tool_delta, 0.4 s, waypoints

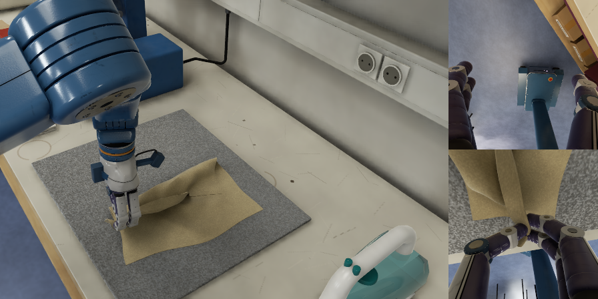R -165 633 578, -3 99 -10, 51 -7 -86, 0, tips 0 -3 141, 12 10 146, -12 8 145. L -767 509 899, 0 100 0, 99 0 -14, 126, tips 0 75 145, 12 -74 147, -12 -74 147. Camera 698, 3 62 78, 100 -5 0

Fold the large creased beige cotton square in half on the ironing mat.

R506508527498499501501t500521487i500476488m500477488 L501500501500500500500
